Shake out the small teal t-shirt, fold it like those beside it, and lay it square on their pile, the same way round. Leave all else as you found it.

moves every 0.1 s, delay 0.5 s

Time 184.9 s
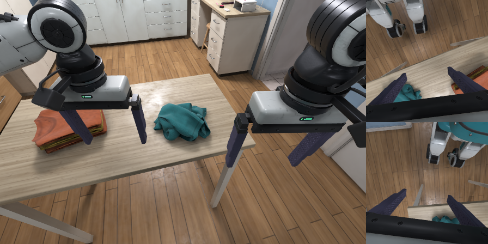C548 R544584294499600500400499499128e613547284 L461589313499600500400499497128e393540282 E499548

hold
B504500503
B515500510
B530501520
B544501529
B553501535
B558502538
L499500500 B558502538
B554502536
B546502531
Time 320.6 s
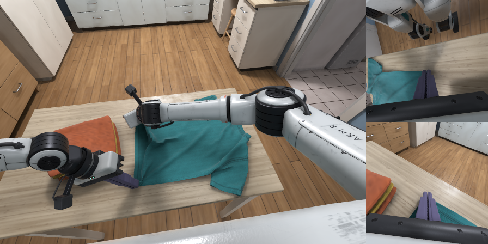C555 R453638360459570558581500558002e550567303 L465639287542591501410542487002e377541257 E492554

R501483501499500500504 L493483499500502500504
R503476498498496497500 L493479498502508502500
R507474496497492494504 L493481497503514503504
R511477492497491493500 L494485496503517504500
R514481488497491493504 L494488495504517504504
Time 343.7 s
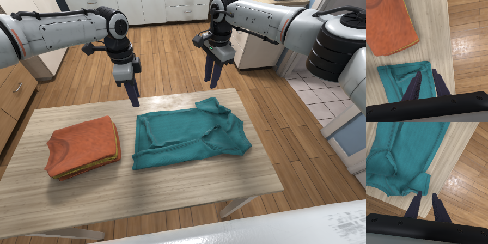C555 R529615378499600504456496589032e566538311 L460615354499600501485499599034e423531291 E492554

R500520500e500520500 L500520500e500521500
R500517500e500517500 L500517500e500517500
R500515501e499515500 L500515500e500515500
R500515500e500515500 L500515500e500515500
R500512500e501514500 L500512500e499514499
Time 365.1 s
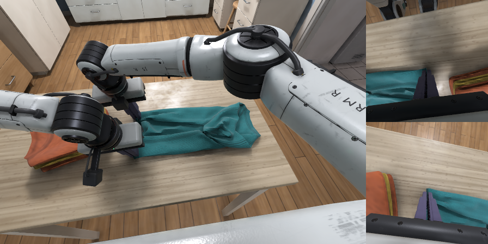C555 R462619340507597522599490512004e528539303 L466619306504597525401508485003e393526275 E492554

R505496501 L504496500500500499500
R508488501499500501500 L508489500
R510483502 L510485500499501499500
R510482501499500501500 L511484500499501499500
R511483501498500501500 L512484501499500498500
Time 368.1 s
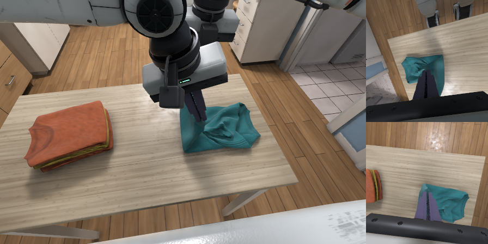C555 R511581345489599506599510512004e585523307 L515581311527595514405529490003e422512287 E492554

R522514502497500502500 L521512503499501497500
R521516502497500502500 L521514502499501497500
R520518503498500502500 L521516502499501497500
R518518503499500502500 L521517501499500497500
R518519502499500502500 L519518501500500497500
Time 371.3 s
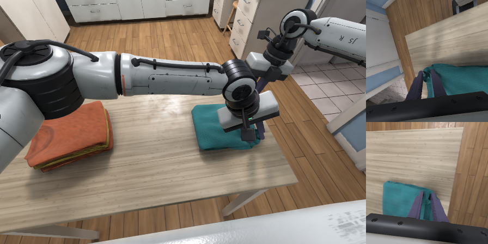C555 R555614350476597493597524508024e613541293 L560613316547588506412548493024e455539293 E492554

R482469497501499493508 L484470499500499504508
R468472493502499490500 L470474501500499506500e482473502
R458480490502500488504 L460482501500500507504e473474501
R454490490503500488500 L454490499500500507500
R453498491503500488504e462488522 L453496495500499508504
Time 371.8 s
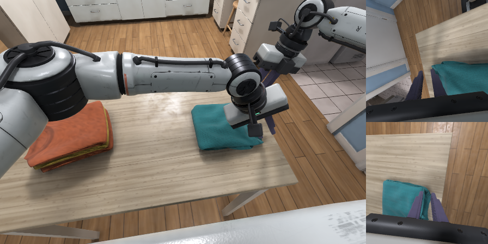C555 R560607351476597493597524508024e615539291 L565606316553584507416553493025e455540293 E492554

R455501492503500488500 L454501493499499508500
R456502493503500488500 L454504492499499508500
R457505494502500488500 L453507492499499508500
R460507495503500489500 L456509493500499508500e475492495
R466507495503500489500 L464509495500500508500e484493496
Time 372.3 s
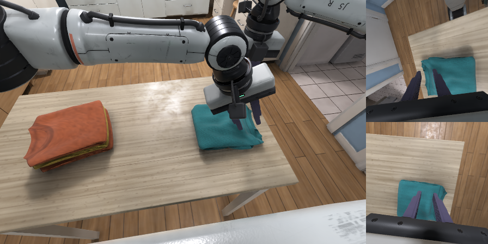C555 R542596347494600497599506510036e603531299 L548595316544589508411545492036e444527294 E492554

R473506495503500490505 L473507496499500507505e491494497
R482505497 L483505498
R491503499 L491504499500500502500
R497502500500500500500
R499501500500499500497 L500501500500500500497
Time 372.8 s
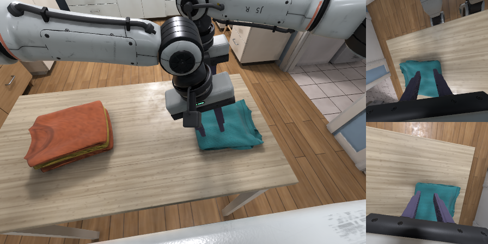C555 R519598344517599502598483509040e576528310 L523598312531595509406532490040e428523291 E492554

hold
hold
L500500500500500500507
hold
hold
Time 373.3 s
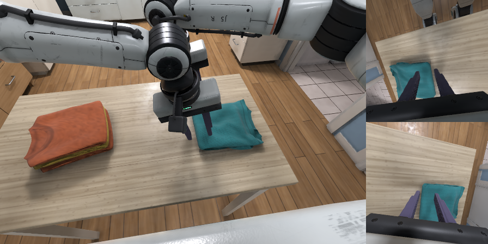C555 R510600342526596505596473509045e562528311 L514600311524597509404525490045e424521290 E492554

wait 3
R500505500500501500500 L501504500
R500511500500501500503 L502509501500500501503
R500516500 L503514501
R500518500 L504517501500499500495
R501519500 L505518500
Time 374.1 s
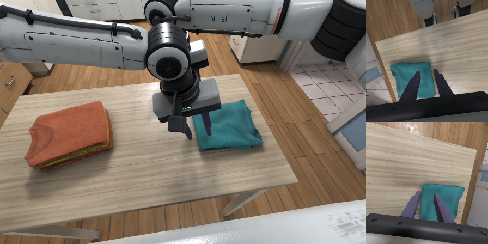C555 R510600342526596505596474509042e562528311 L514601311525596509404526490042e424522290 E492554

R502520501500501500503 L505518500
R503518501500501500495 L505517501500500500505
R503516500 L503516501
R503512500 L501512501
R503509500500500500505 L501509501
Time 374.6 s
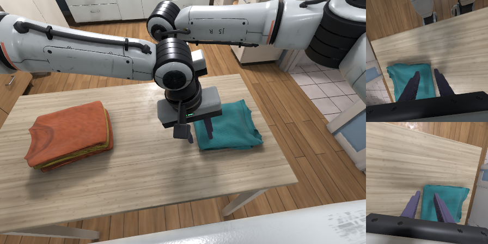C555 R510606342526596505596474509042e562531311 L516606311524597509404525489045e426525291 E492554

R502505500
hold
L500500500
hold
hold
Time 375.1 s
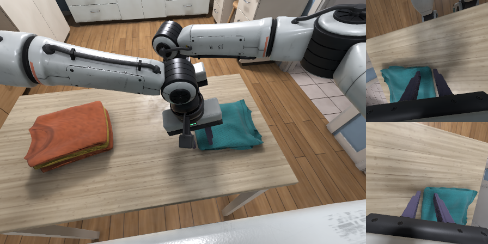C555 R512616342526596504596473508040e562536311 L518615312524597508404525489040e429530292 E492554

hold
R500501500 L500501500
R500502500 L501502500
R501503500 L501502500
R501503500 L500502500
L500503500
R500502500 L501503500
R501503500 L501502500
R501503500 L500502500
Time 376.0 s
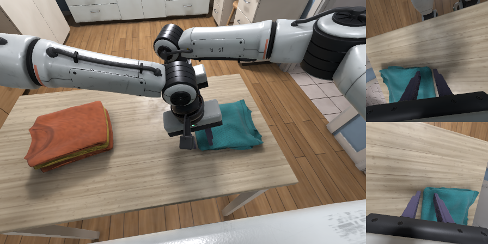C555 R512617342526596505596473508040e563537311 L518616312524597509404525489040e429531293 E492554

R501503500500500500495 L501503500500500500495
R502504501 L502503501
R503503501500500500490 L503502501500500500490
R504503501
R502502500500500500495 L502501500500500500494
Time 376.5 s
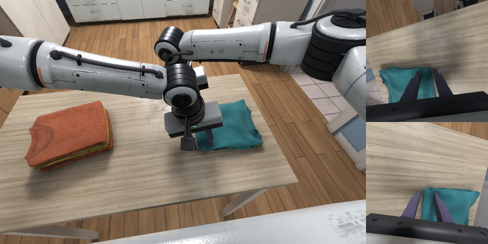C555 R512619342526596505596473508040e563538311 L518618312524597509404525489040e430532293 E492554

R503502500 L503502501
R503502500500500500495 L503501501500500500496
R503502501 L502501500
R503502501500500500494 L502502500499500500494
R503502501 L503502500
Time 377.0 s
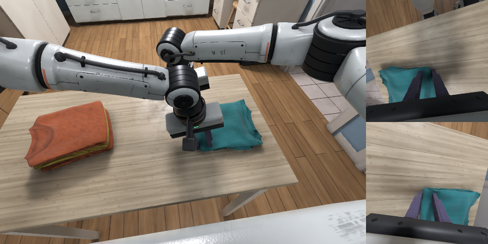C555 R513619343526596505596474508030e564538311 L519618312524597509404525489030e431532293 E492554

R504503501500500500492 L504502501500500501492
R507503501500500500492 L506502501500500501492
R507503501 L505504500500500500495
R504502501 L503503500500500500495
L500503499
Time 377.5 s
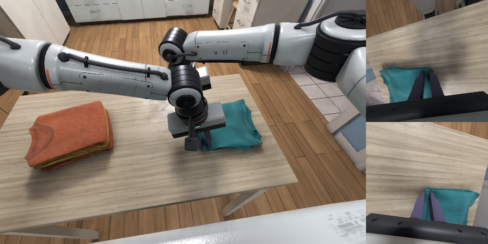C555 R515619343526596505596474508015e565538311 L520618312524597508404525489016e432533293 E492554

hold
hold
hold
hold
R499495500500499501500 L497494499498500501500
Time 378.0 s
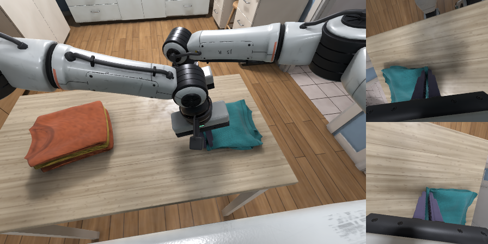C555 R517619343526596505596474508009e567538311 L523618313524597509404525489007e434533294 E492554

R497486500499498502500 L494485498498500502500
R494477499499498504500 L491477498499500503500
R492471499499499505500 L489472498498500504500
R491469499499500505500 L488469499498501504500
R490470499500502505500 L487469500499502505500
R489470499500503506500 L486470501500503505500e497479496
R489470500499503506500 L485471501500503505500e496478495
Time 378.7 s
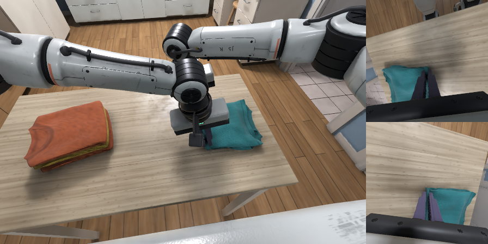C555 R516616343525597504596475509008e568536311 L521615312522597508403523488007e433531293 E492554

R488471501499503506500 L484471501499503505500
R487472501499503507500 L485472501499503505500
R487472502500503507500 L484473502499503505500
R487473503500503507500 L483474503500504506500
R486473503500504507500 L483474505500504506500
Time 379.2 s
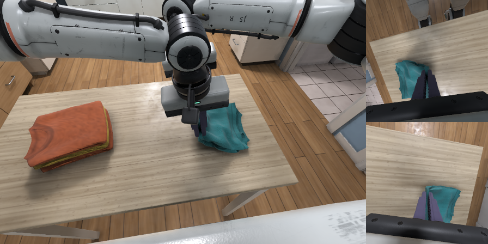C555 R511600342515599503599485508007e571529310 L514599312515599506402515491007e430521291 E492554

R485472504500504507500 L484474506500504506500
R484473505500504508500 L484473505500504505500
R483474506500504508500 L482473505500504505500
R483475506500504508500 L480474506500504506500e498484493
R483476506500504508500 L479475506500504506500
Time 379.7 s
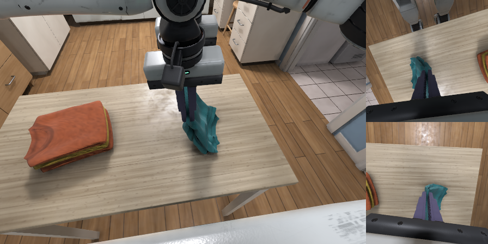C555 R504584343502600502600498502007e571523310 L505583313506600505400506497007e428512289 E492554

R483477507501505508500 L477478506500505506500
R482479508501505508500 L476480507501505506500
R481480508501505509500 L475480508501505506500
R481481508501505509500 L474480508501505506500
R482483508502505509500 L475482508501505506500
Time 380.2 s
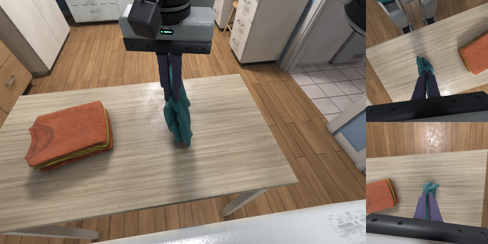C555 R495569346488599502599512494007e568519309 L496569316496600504400496504007e427505286 E492554

R483486508502504508500 L477485508500504506500e496487491
R486489507501503506500 L482489507500503504500e498485491
R490492505500502504500 L488493505501503503500e499490493
L493497503e500495497
R499499501
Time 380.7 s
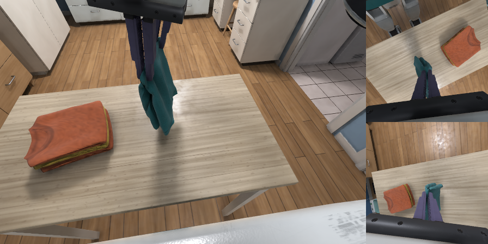C555 R485558350473596505595528485007e565516309 L482557320486599506402486513007e423500282 E492554

hold
hold
hold
hold
hold
